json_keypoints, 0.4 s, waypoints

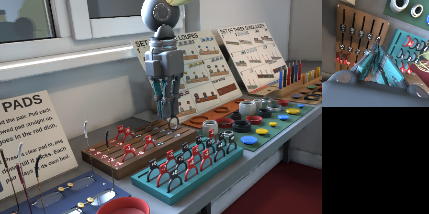R 623 -53 78, 0 0 -100, -99 10 0, 3. Camera 198 463 294, 63 -72 -30, -77 -64 -8
{"arm": {"points": [623.9, -53.1, 198.0, 634.8, -54.3, 78.0, 612.2, -52.1, 78.0]}}

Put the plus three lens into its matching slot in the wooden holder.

{"arm": {"points": [678.0, -35.4, 195.1, 688.3, -36.5, 75.1, 668.4, -34.5, 75.1]}}
